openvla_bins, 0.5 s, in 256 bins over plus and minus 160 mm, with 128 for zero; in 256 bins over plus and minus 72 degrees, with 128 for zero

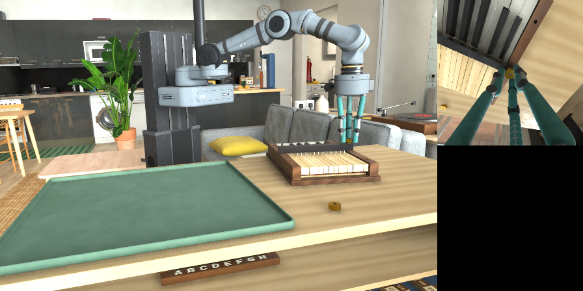R 415 -25 1033, 4 98 21, 30 -21 93, 25. Base. Camera 303, -4 -98 -21

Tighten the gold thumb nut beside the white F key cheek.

128 128 128 131 193 142 30 128 128 128
